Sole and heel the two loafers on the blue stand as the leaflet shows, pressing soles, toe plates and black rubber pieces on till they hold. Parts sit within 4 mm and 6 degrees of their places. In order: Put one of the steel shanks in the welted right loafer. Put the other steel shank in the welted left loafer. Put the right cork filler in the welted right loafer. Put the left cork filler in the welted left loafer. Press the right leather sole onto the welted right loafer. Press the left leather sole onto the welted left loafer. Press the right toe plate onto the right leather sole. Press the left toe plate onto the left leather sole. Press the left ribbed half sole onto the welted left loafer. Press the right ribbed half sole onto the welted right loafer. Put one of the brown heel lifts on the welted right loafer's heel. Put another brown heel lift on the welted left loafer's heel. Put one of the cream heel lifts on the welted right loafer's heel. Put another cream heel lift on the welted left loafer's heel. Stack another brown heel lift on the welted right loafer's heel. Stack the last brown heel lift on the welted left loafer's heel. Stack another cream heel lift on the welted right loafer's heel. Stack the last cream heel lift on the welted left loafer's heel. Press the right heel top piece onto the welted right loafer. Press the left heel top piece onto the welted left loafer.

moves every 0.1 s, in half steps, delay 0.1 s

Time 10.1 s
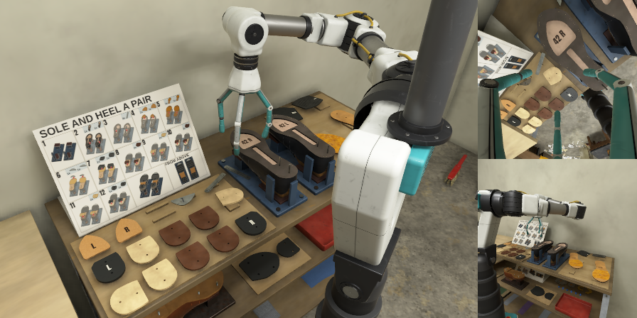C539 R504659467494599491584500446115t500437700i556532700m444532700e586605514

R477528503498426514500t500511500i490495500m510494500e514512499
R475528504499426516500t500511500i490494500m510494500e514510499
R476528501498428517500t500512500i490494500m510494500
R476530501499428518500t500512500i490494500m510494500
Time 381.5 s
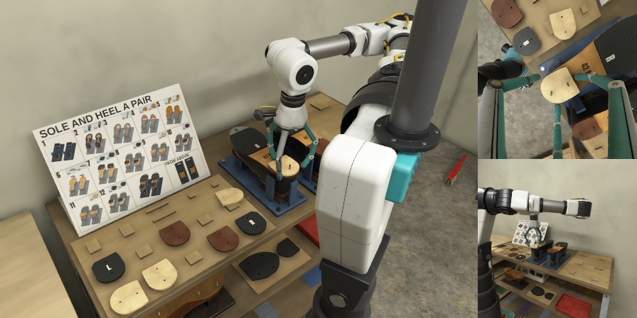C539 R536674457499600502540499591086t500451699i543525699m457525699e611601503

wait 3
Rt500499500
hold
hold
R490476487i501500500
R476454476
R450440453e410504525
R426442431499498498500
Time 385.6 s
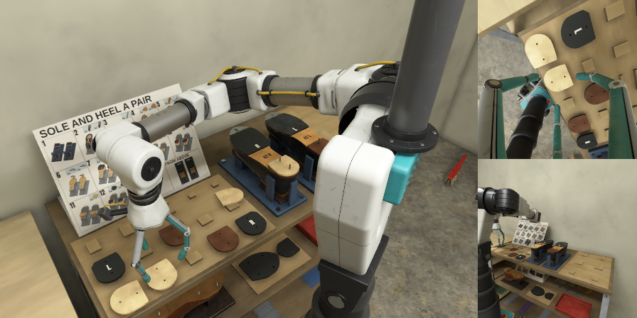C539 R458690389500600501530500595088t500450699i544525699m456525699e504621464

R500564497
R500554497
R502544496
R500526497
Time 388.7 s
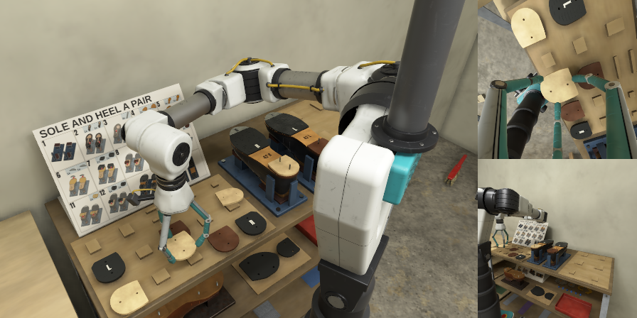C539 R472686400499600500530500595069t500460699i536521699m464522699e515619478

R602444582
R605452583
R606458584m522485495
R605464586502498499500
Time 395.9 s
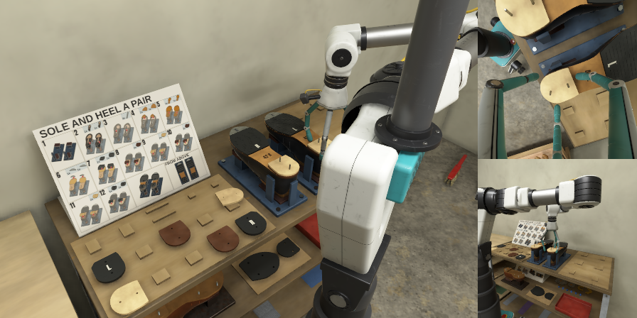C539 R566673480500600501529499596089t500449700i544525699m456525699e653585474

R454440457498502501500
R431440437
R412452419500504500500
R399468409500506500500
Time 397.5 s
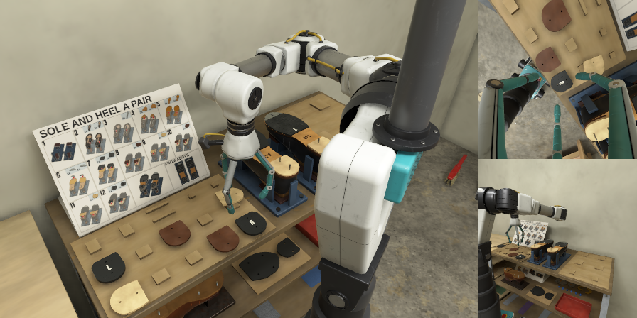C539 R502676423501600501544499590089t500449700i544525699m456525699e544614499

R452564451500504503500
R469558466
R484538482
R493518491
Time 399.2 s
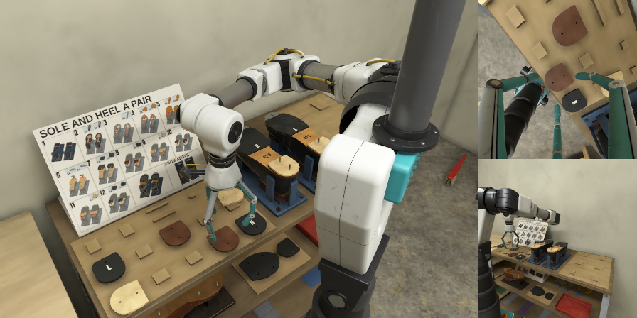C539 R495687416499600500546500589089t500449700i544525699m456525699e537621493

R500542497
R502560499
R502564499
R502554499
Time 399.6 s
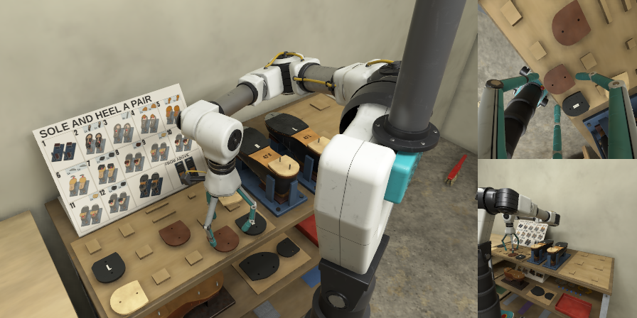C539 R495693416500600501546500589089t500449700i544525699m456525699e538624493

R503542498
R500526497
hold
hold
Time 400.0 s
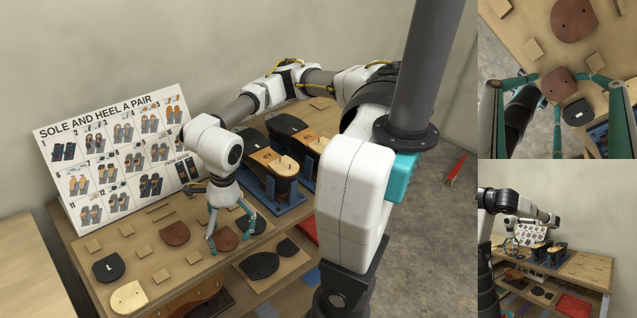C539 R495701416500600500546500589089t500449700i544525699m456525699e540628492

hold
hold
Rt500505500i496498500m504498500
hold
Rt500505500i496498500m504498500
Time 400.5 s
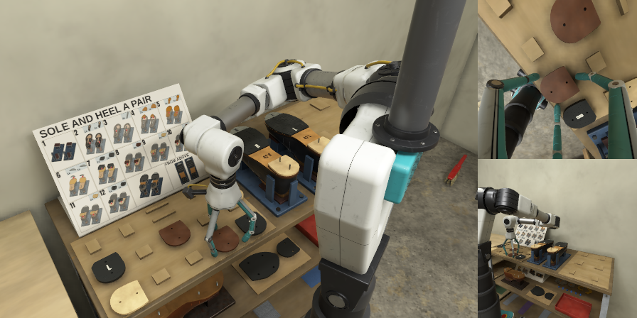C539 R495702416499600500546500589082t500453700i541524699m459524699e540628492

Rt500505500i496498500m504497500
Rt500505500i496498500m504497500
Rt500505500i496498500m504497500
Rt500505500i496497500m504498500
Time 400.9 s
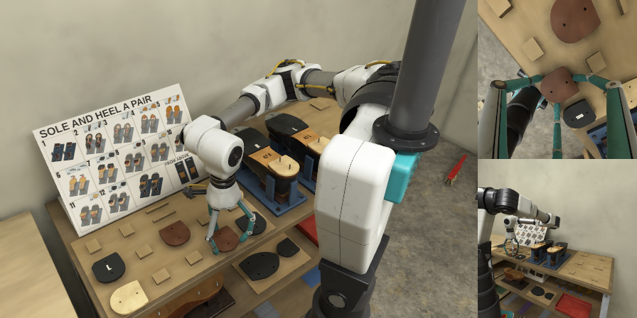C539 R495702416499600500546500589073t500459700i537522700m463521700e540628492

Rt500504499m504498499
Rt500510498i487492498m513492498
Rt500517496i478487495m522487495
Rt500519496i475486494m524485494
hold
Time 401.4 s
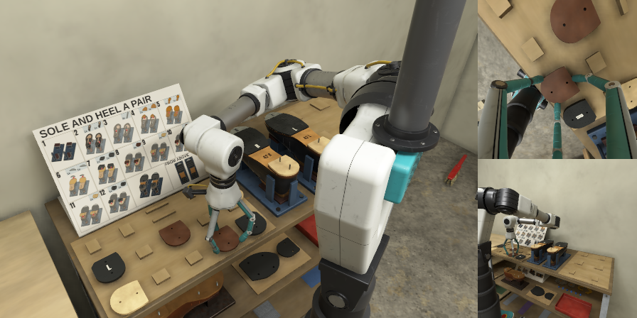C539 R495702416499600500546500589069t500461699i536521699m464521699e540628492

Rt500517497
Rm525485495
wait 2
R504476502e506482511
R511452507e509468518
R524426522
R541412536
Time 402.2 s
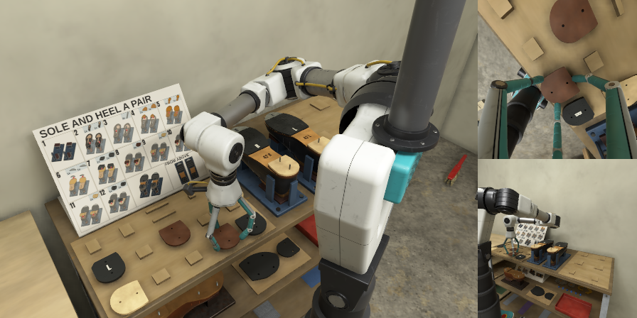C539 R496699417499600500545500589069t500461699i536521699m464521699e540626493

R556408552
R568410564502500499500
R575418571
R581424574503502498500i476487494m524485494
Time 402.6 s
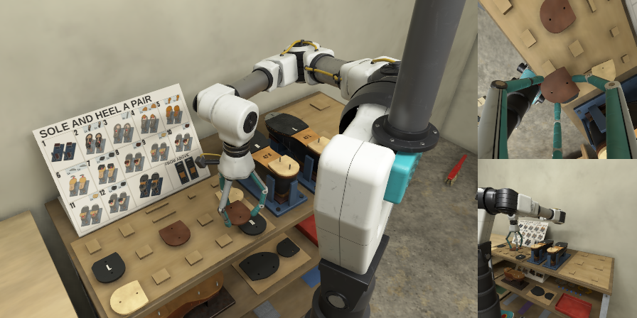C539 R504684425499600501546500589069t500461699i536521699m464521699e550616500

R580428577
R582432578
R580440577503500500500
R579448572
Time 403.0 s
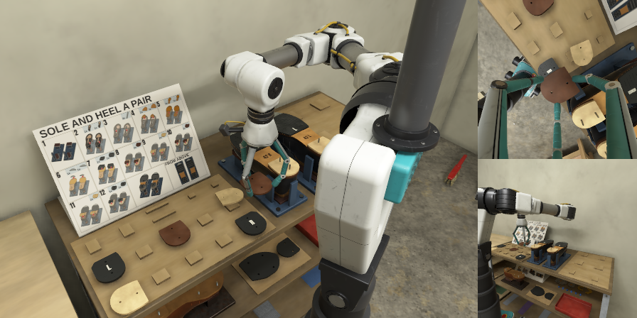C539 R520670441499600502546499589069t500461699i535521699m463521699e580605507

R572464566
R564480559
R550500545
R536510533
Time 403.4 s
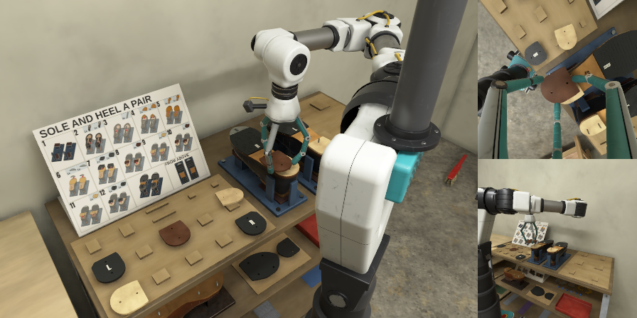C539 R532665453499600502546499589069t500461699i535521699m463521699e604599505

R519510518503500498500
R508506507
hold
hold
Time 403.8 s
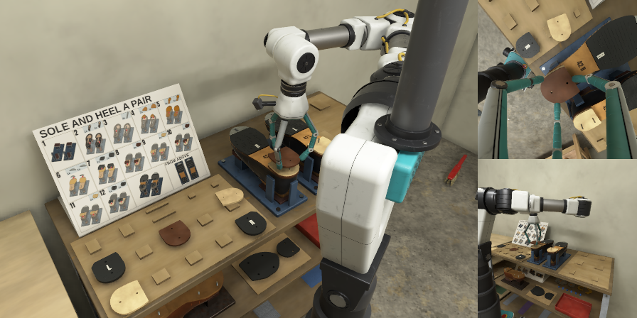C539 R536666457499600503546497589069t500461699i535521699m463521699e609599504

hold
hold
R500498497
Rt500516497i476488494m525487494
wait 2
R500500497497500500500
R502504499496500498500
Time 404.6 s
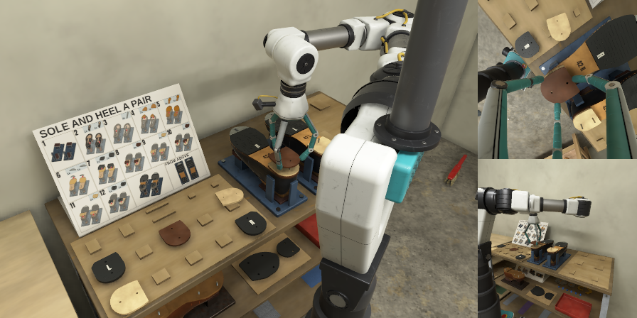C539 R536667457500600503546497589069t500461699i535522699m463521699e609599504

R500506500495500497500
R499508498
R499510498
R500510497
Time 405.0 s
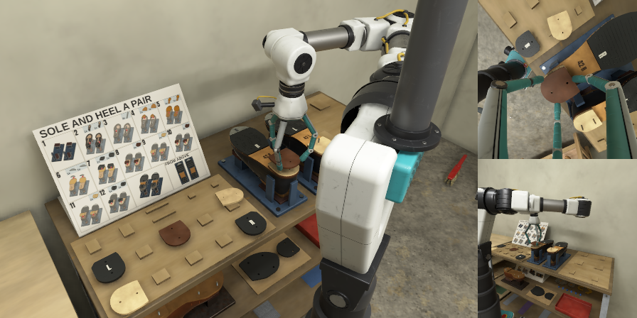C539 R536668457501600501546499589069t500461699i535522699m463521699e609599503

R502510496
R502510496
R500510497
R500510497
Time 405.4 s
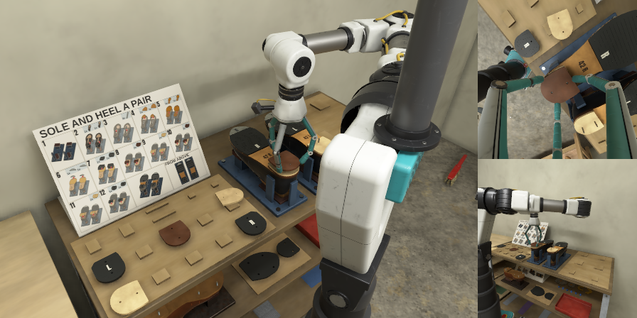C539 R536670457501600501546499589069t500461699i535522699m463521699e609600503

R500510497
R499510496
R499506496
hold
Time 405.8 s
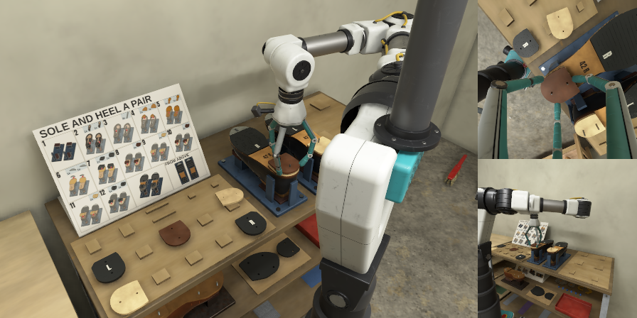C539 R536672457501600501546499589069t500461699i535522699m463521699e609600503

R500500497
hold
hold
Rt500508499i488494498m513493498
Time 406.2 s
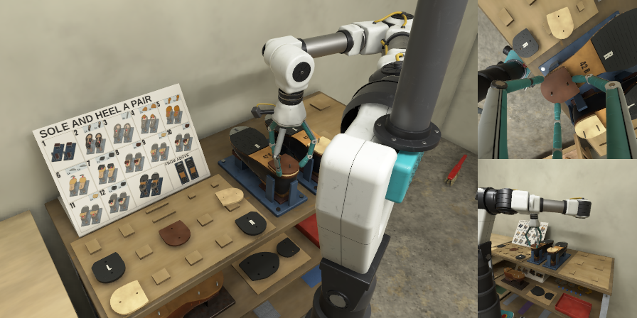C539 R536673457501600501546499589069t500461699i535522699m463522699e609600503

Rt500501500i500500501m500500501
Rt500499500i501500500m499500500
Rt500498500i501501500m499501500
R500498497t500498500i501501500m499501500
Rt500498500i502501500m498501500
Rt500491500i507503500m494504500
Ri506502500m495503500
Rm497501500
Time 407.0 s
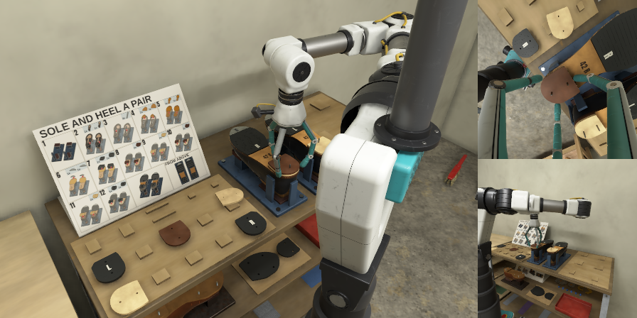C539 R536673457501600501546499589084t500453699i542525699m458525700e610600503

hold
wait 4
R491476492
R478454484
R449440471e426494519
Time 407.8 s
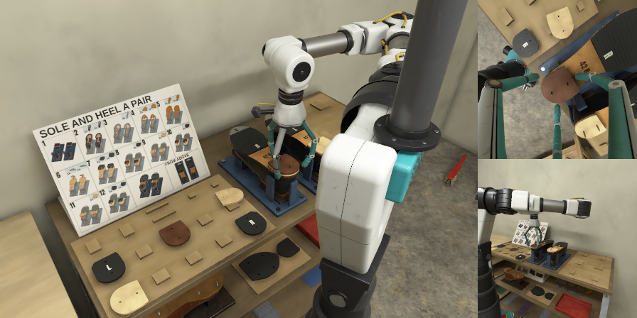C539 R535671457501600501546499589088t500450699i544525699m456525700e607600504

R424442461500498500500
R398460448500496500500
R385484440500494500500
R378508435501494502500
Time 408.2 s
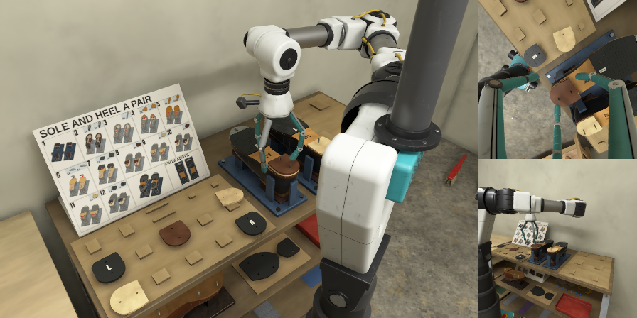C539 R522662450501600500545499589088t500450699i544525699m456525700e582601508

R378526435501494502500
R381536436500494503500
R382544437500492503500e376526468
R384546439
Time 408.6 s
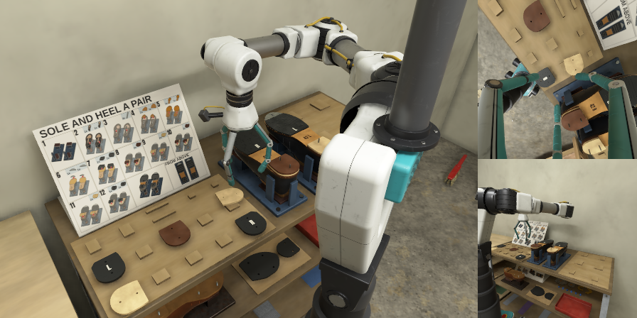C539 R500667439501600501542499591088t500450699i544525699m456525700e554607503

R384546439500494503500
R385546440500494503500
R389546442500494503500
R400544446
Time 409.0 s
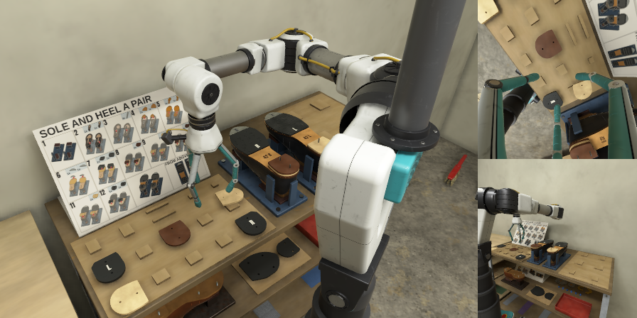C539 R480676429501600500538499592088t500450699i544525699m456525700e534611494

R412544452500496503500
R433546463
R455544474
R476532486
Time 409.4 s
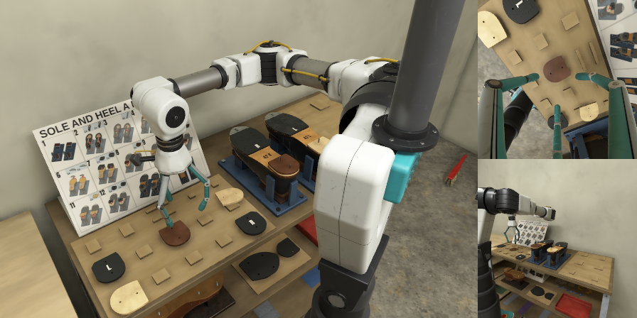C539 R465684422501600500536500593088t500450699i544525699m456525700e524615487

hold
R498504497
hold
hold
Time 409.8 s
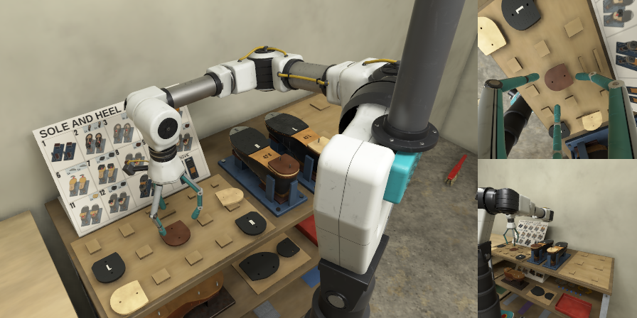C539 R463687421500600500536500593088t500450699i544525699m456525700e523616486

R500520497
R500542497
R500560497
R500564497
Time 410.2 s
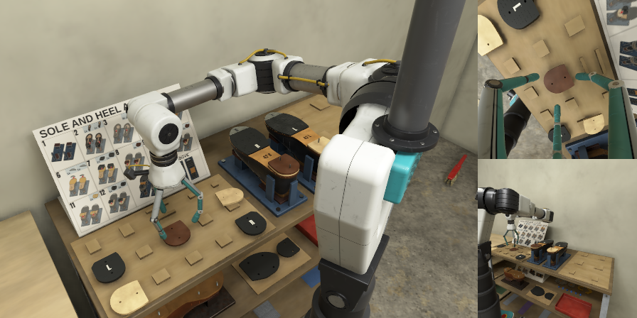C539 R463693421500600500536500593088t500450699i544525699m456525700e524619485

R502556496
R500544497
R500526497
hold
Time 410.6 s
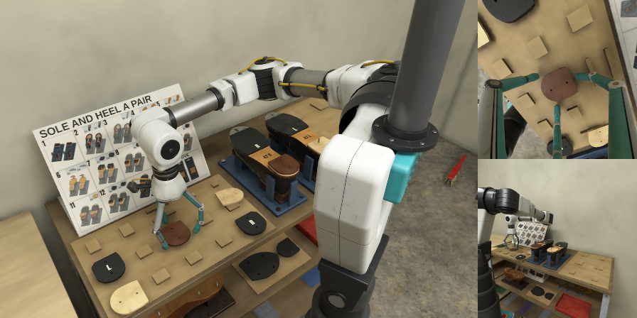C539 R463701421500600500536500593088t500450699i544525699m456525700e524623485

R500502497
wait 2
Rt500505501i496497500m504498500
hold
Rt500505500i496498500m504498500
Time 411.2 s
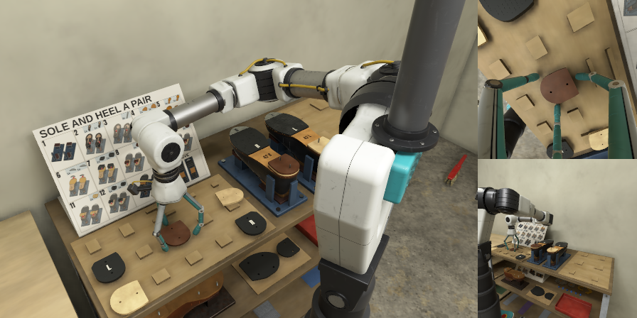C539 R463702421500600500536500593083t500452700i542524699m458524700e524624484

Rt500505500i496498500m504497500
Rt500505500i496498500m504497500
Rt500505500i496498500m504497500
Rt500501500i496498500m501500500
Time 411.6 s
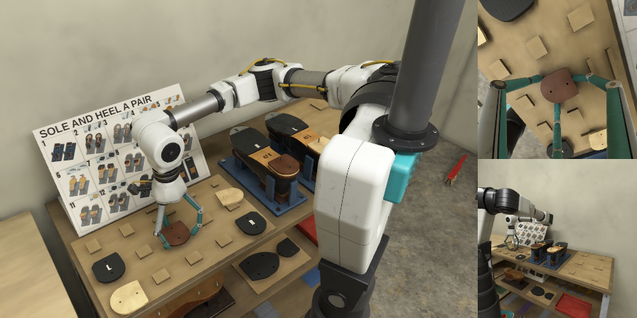C539 R463702421500600500536500593073t500458700i537521700m462522700e524624484

Rt500505499i494497499m506497499
Rt500512498i486491498m515491497
Rt500519496i478487495m524486494
Rt500519496i476486494m525486494
hold
Rt500517497
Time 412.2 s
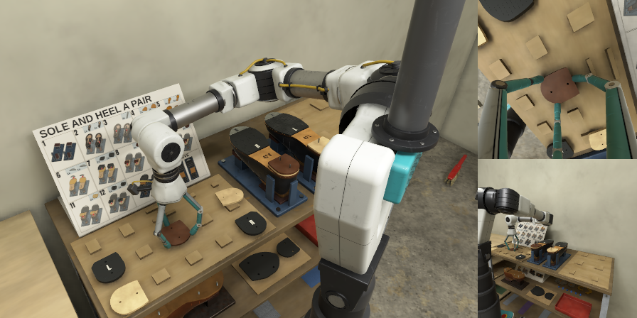C539 R463702421500600500536500593069t500461699i536521699m464522699e524624484

Rm523485495
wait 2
R510472503
R522446508
R542416521
R561402533
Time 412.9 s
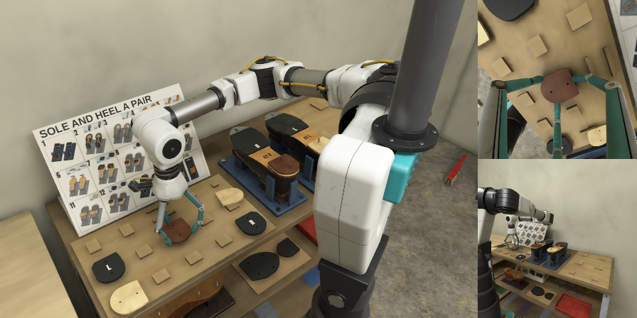C539 R465697422500600500536500593069t500461699i536521699m463521699e527620487

R580396544
R592400550
R603410554
R610422559502500499500
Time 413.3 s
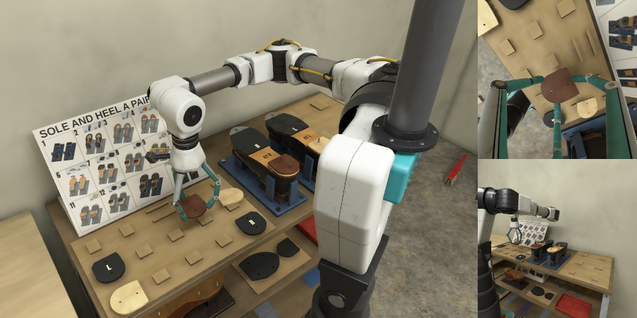C539 R478680430499600500536500593069t500461699i536521699m463521699e540611497

R616436561
R622448565
R625460565
R626466567502498499500
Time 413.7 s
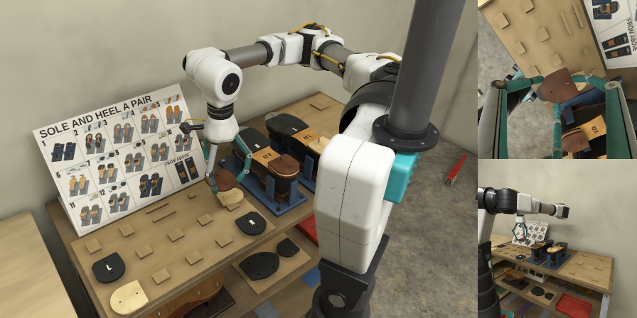C539 R499669441498600500536500593069t500461699i536521699m463521699e563606506

R627470568m524486494
R627470568
R627472568
R629474567
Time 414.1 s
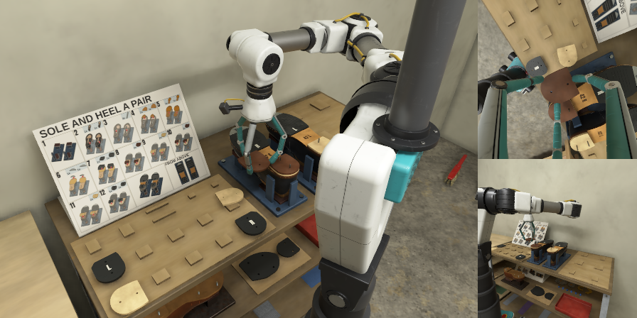C539 R521664454498600501535500594069t500461699i536521699m463521699e596600507

R629478567
R629484567
R625492565e690456395
R619502564e670462383
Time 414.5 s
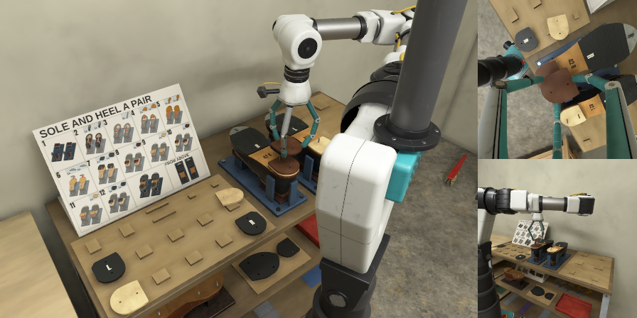C539 R540661465498600501535500594069t500461699i536521699m463521699e623594498

R606512557502500499500
R594520549m525487495
R571524536
R551524526
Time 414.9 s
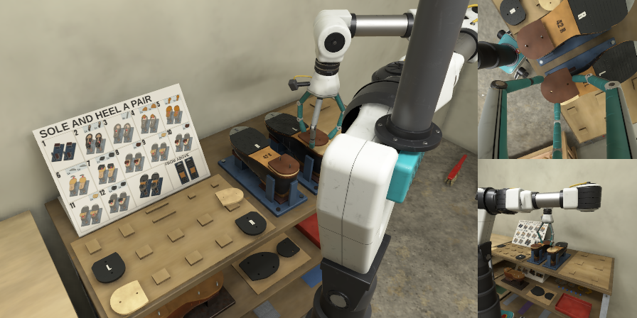C539 R561664476499600501535500594069t500461699i536521699m464521699e652587476

R530518515
R513510507502500499500
R503502500
hold
